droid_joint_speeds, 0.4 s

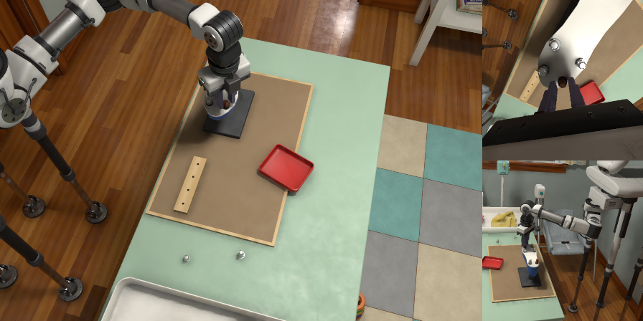R joints -64 103 79 97 76 99 15, 733 128 184, 0 0 -100, 76 65 0, 23. Torso joints 556. Camera 865 -550 1051, -7 51 -86, 99 14 0

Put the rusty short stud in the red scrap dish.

[-0.01, 0.00, 0.00, 0.00, -0.01, 0.00, 2.09, 0.79, -0.003]
